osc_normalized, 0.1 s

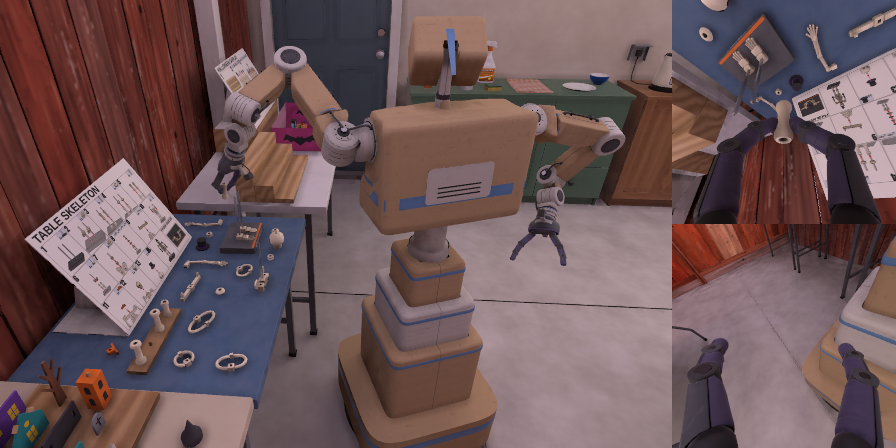R -112 -325 54, -65 56 -51, 74 62 -26, 126, tips 0 -74 146, 0 74 147. L 267 591 248, 35 28 -89, -62 79 0, 9, tips 0 13 145, 0 -13 146. Base. Camera -1024 586 881, 82 -23 -53, -27 -96 -1

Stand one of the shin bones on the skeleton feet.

[0.000, 0.000, 0.000, 0.000, 0.000, 0.000, -1.00, 0.000, 0.000, 0.000, 0.000, 0.000, 0.000, 0.069, -0.044, 0.002, 0.005, 0.008, -0.064, 1.00, 0.000, 0.000, 0.000, 0.000, 0.000, 0.000, 0.000, 0.000, 0.000]
